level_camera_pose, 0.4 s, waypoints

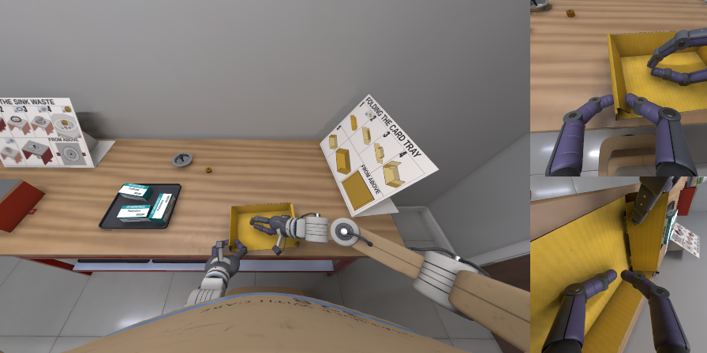R -36 622 273, -77 56 30, -52 -83 19, 5, tips 0 -10 145, 0 11 146. L -112 617 208, 5 62 78, 100 -5 -3, 12, tips 0 16 143, 0 -13 143. Base. Head 0 52. Camera 649, 0 78 62, 100 0 0
R491656318423556530448417519005t500500500i500500500 L472654302505562578600495497012t500500500i500500500 B500500500 E500500

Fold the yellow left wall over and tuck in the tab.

R491658317421553531450415519014t500490503 L471657304500564577600502498000t500482492i500525488 B500499500 E500499
